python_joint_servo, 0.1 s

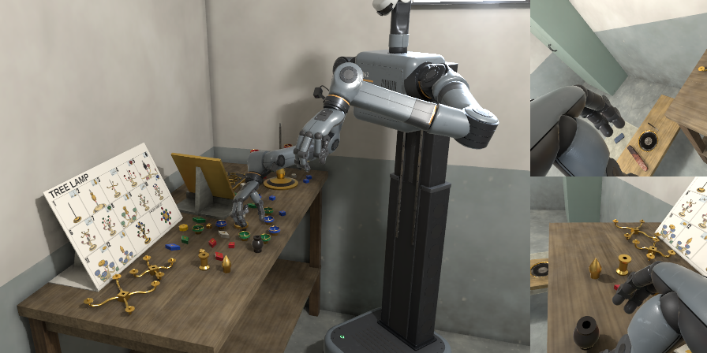R joints 6 13 -19 94 26 -52 24, 575 -111 98, -2 45 -89, 100 4 0, 57, tips 16 10 123, 27 83 124, 6 84 125, -13 40 67. L joints 41 67 -28 114 48 -86 59, 620 295 425, 3 -1 -100, -96 -27 -2, 58, tips 17 -10 123, 27 -84 124, 6 -84 124, -13 -40 66. Torso joints 828. Base. Camera 1325 1244 810, -48 -81 -34, -86 52 -2
right.servo_j([0.106, 0.233, -0.327, 1.645, 0.451, -0.910, 0.427])
right.gripper.move(0.057)
right.move_thumb(0.016, 0.010, 0.123)
right.move_index(0.027, 0.083, 0.124)
right.move_middle(0.006, 0.084, 0.125)
right.move_ring(-0.013, 0.040, 0.067)
left.servo_j([0.710, 1.161, -0.483, 1.986, 0.845, -1.509, 1.027])
left.gripper.move(0.058)
left.move_thumb(0.017, -0.010, 0.123)
left.move_index(0.027, -0.084, 0.124)
left.move_middle(0.006, -0.084, 0.124)
left.move_ring(-0.013, -0.040, 0.066)
torso.move(0.828)
base.move(0.000, 0.000, 0.000)

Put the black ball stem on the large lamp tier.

right.servo_j([0.128, 0.217, -0.347, 1.571, 0.452, -0.849, 0.436])
right.move_ring(-0.013, 0.040, 0.066)
left.servo_j([0.709, 1.161, -0.484, 1.988, 0.844, -1.509, 1.029])
left.move_middle(0.006, -0.085, 0.124)
torso.move(0.829)
